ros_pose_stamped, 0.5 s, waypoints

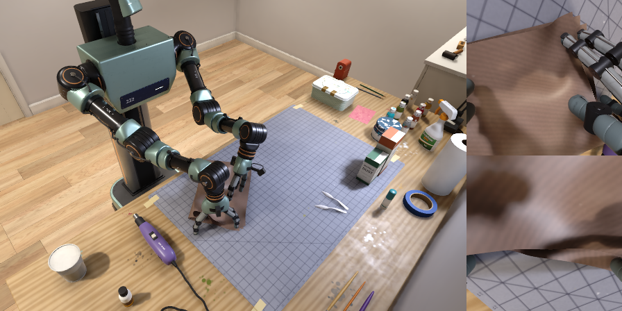R 686 -125 14, 10 -6 -99, 48 88 0, 126, tips 0 -71 145, 12 80 144, -12 68 147. L 651 -13 67, 10 -45 -89, 35 -82 46, 83, tips 0 30 145, 12 -69 147, -12 -70 146. Camera 1114 -515 916, -49 52 -70, 70 71 4
right_pose: {position: {x: 0.6865, y: -0.1255, z: 0.0144}, orientation: {x: 0.245, y: 0.968, z: -0.015, w: 0.055}}
right_gripper: {position: 0.1261}
right_thumb: {thumb_x: 0.0000, thumb_y: -0.0707, thumb_z: 0.1451}
right_index: {index_x: 0.0115, index_y: 0.0802, index_z: 0.1439}
right_middle: {middle_x: -0.0115, middle_y: 0.0682, middle_z: 0.1466}
left_pose: {position: {x: 0.6513, y: -0.0127, z: 0.0670}, orientation: {x: 0.953, y: 0.187, z: 0.005, w: 0.239}}
left_gripper: {position: 0.0831}
left_thumb: {thumb_x: 0.0000, thumb_y: 0.0303, thumb_z: 0.1454}
left_index: {index_x: 0.0115, index_y: -0.0693, index_z: 0.1472}
left_middle: {middle_x: -0.0115, middle_y: -0.0705, middle_z: 0.1461}

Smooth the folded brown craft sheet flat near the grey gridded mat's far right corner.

right_pose: {position: {x: 0.6852, y: -0.1254, z: 0.0077}, orientation: {x: 0.245, y: 0.968, z: -0.022, w: 0.051}}
right_thumb: {thumb_x: 0.0000, thumb_y: -0.0706, thumb_z: 0.1454}
right_index: {index_x: 0.0115, index_y: 0.0770, index_z: 0.1458}
right_middle: {middle_x: -0.0115, middle_y: 0.0693, middle_z: 0.1461}
left_pose: {position: {x: 0.6392, y: 0.0225, z: 0.0541}, orientation: {x: 0.945, y: 0.224, z: 0.027, w: 0.239}}
left_gripper: {position: 0.0828}
left_thumb: {thumb_x: 0.0000, thumb_y: 0.0297, thumb_z: 0.1451}
left_index: {index_x: 0.0115, index_y: -0.0692, index_z: 0.1472}
left_middle: {middle_x: -0.0115, middle_y: -0.0710, middle_z: 0.1458}
